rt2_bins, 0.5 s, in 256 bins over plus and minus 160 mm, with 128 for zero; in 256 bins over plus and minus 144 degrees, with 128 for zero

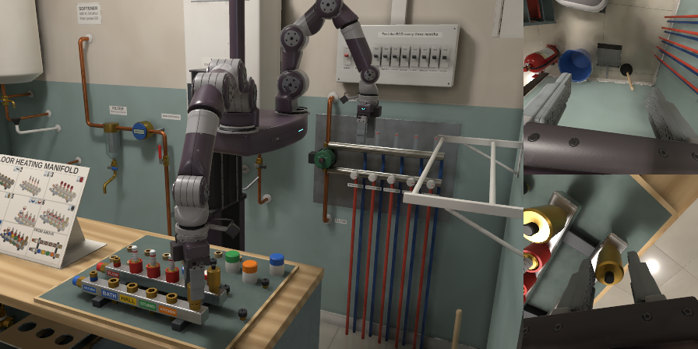R 249 -667 971, 0 0 -100, 79 -61 0, 43. L 323 256 1153, 0 0 -100, 0 100 0, 94. Base. Camera 847 -1416 1505, -48 83 -28, 87 50 0

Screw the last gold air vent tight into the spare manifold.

0 128 129 128 128 128 183 139 128 128 128 128 128 128 0 128 128 128
